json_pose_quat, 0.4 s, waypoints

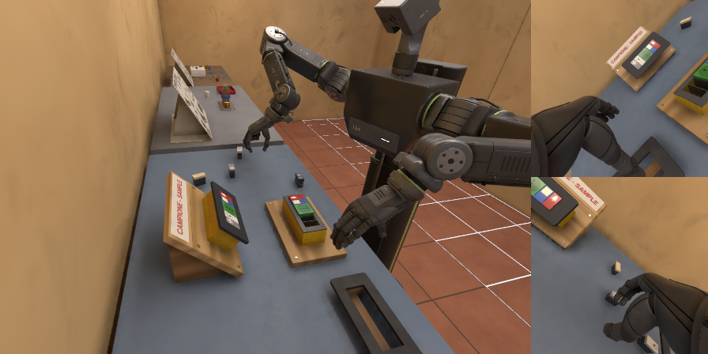R 410 -242 122, -1 0 -100, 91 -40 -1, 36, tips 13 15 104, 20 64 105, 5 64 105, -8 33 55, -18 33 50. L 500 280 172, 0 0 -100, -91 41 0, 81, tips 13 10 103, 18 -89 104, 3 -90 105, -11 -90 102, -24 -88 86. Base. Camera 888 514 539, -49 -71 -51, -84 54 4
{"right": {"position": [0.410, -0.242, 0.122], "rotation": [0.003, -0.838, -0.545, 0.003], "gripper": 0.036, "thumb": [0.013, 0.015, 0.104], "index": [0.020, 0.064, 0.105], "middle": [0.005, 0.064, 0.105], "ring": [-0.008, 0.033, 0.055], "little": [-0.018, 0.033, 0.050]}, "left": {"position": [0.500, 0.280, 0.172], "rotation": [0.001, 0.544, -0.839, 0.000], "gripper": 0.081, "thumb": [0.013, 0.010, 0.103], "index": [0.018, -0.089, 0.104], "middle": [0.003, -0.090, 0.105], "ring": [-0.011, -0.090, 0.102], "little": [-0.024, -0.088, 0.086]}, "base": [0.000, 0.000, 0.000]}

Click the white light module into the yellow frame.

{"right": {"position": [0.387, -0.411, 0.093], "rotation": [-0.002, -0.860, -0.510, 0.005], "thumb": [0.013, 0.015, 0.105], "index": [0.020, 0.063, 0.105]}, "left": {"rotation": [0.000, 0.544, -0.839, -0.001]}}
